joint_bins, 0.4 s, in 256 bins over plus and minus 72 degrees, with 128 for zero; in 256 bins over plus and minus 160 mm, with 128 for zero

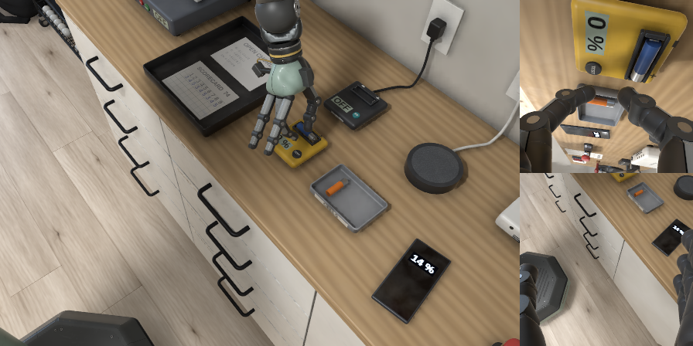R joints 80 39 -67 83 -74 32 125, 577 -59 312, -13 77 -62, 97 23 8, 126, tips 0 -75 145, 23 74 147, 0 74 147, -23 74 147. L joints 74 71 -94 78 -53 18 -32, 555 468 75, 24 -35 -90, 67 74 -11, 20, tips 0 20 145, 23 -102 129, 0 -18 147, -23 -102 129. Torso joints 780. Camera 553 -142 784, -8 57 -82, 99 11 -1

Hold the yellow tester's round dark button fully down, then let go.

128 128 128 128 128 128 128 255 128 128 128 128 128 128 128 128 128 128 128 128 120 129 131 139 133 122 153 41 128 128 128 128 128 128 128 128 128 128 128 128 128
